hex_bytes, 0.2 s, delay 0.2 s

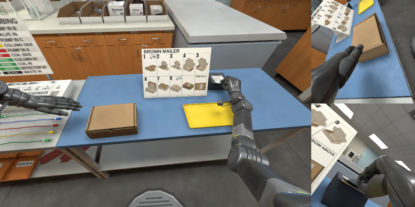R 426 498 636, 1 50 86, 0 -86 50, 0, tips 16 40 123, 22 50 126, 4 51 124, -12 49 121, -28 49 109. L -454 481 347, 0 100 0, -91 0 -42, 30, tips 55 -104 75, 27 -143 96, 4 -153 102, -18 -145 98, -40 -123 85. Base. Head -3 46. Camera 1398, 0 74 67, 100 0 0

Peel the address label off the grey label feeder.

8088237D0800800800FFF8008008008008008008008008007FF80D803800800800800800800800800800B00800800800800800800800800800800800800800800800800800800800800
